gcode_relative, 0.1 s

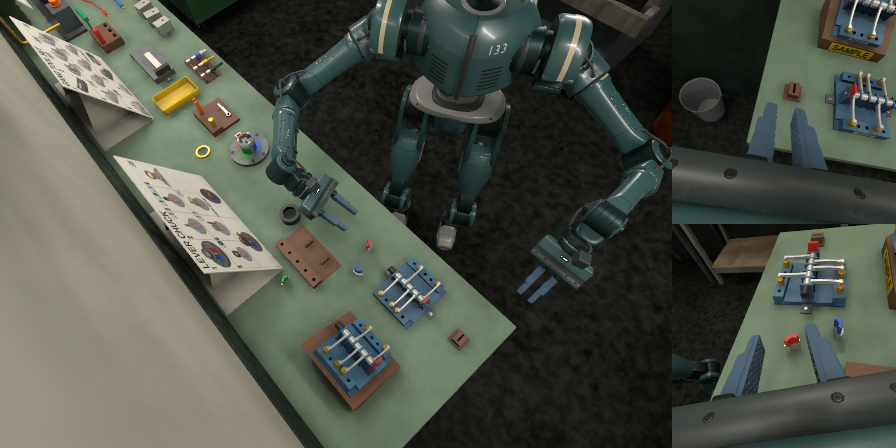R 538 -183 130, 16 85 -50, 98 -18 1, 42. L 619 255 180, 67 -38 -64, -50 -87 0, 16. Base. Camera 968 4 1062, -39 -20 -90, -32 94 -7

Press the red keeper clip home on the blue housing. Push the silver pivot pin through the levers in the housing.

T1 G91 G1 X-0.3 Y-3.0 Z4.9 A-0.7 B0.0 C0.2 S42.4
